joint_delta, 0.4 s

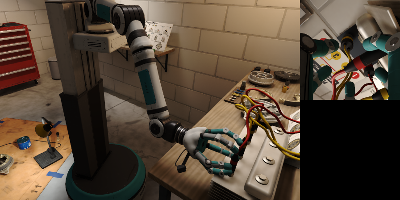R joints 42 85 64 -24 -62 -78, 736 -491 166, 93 -36 2, 36 93 1, 77, tips 0 -40 146, 42 -13 145, 30 42 146, -28 39 147, -38 -12 146. Torso joints 891. Base. Camera 628 -977 586, -25 84 -48, 96 29 2

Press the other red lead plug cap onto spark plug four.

R501509493500496503493t500500500i507499503m497495500r503495500l500500500 B500500500
